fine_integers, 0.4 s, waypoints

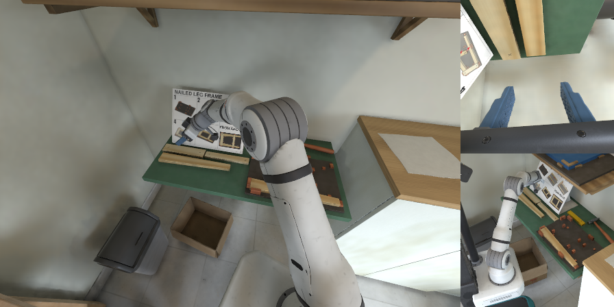R 387 660 997, -22 67 -71, -95 -30 0, 58. Base. Head 29 47. Camera -7 189 1508, 60 33 -73, 49 -87 0
38694,65977,99685,-20591,15106,8513,5841,0,0,0,5068,8211

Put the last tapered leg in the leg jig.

39426,64566,83861,-20555,15091,8528,5841,-1,0,-3,5092,8209
